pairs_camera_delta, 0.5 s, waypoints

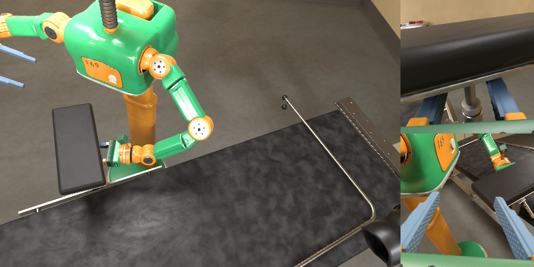R -537 -189 863, 90 31 32, -21 92 -33, 80. L -397 60 907, -99 -5 -11, -2 -83 55, 44. Camera 1058, 13 -55 -83

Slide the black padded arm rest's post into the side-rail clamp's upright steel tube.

R: position x=+0 y=+0 z=-1 rotation rx=+0.0 ry=-0.1 rz=+0.0 | L: position x=+66 y=+3 z=+7 rotation rx=+0.0 ry=+0.2 rz=-0.2 grip=+4
